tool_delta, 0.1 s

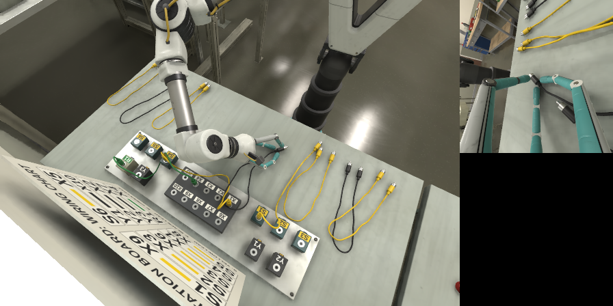R 145 671 356, 73 61 29, -57 79 -23, 23, tips 0 -22 200, 13 8 199, -13 8 199. Base. Camera 688, -2 89 46, 100 2 0

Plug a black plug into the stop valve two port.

R500502501500500500501i500502501m500502501 B500500500
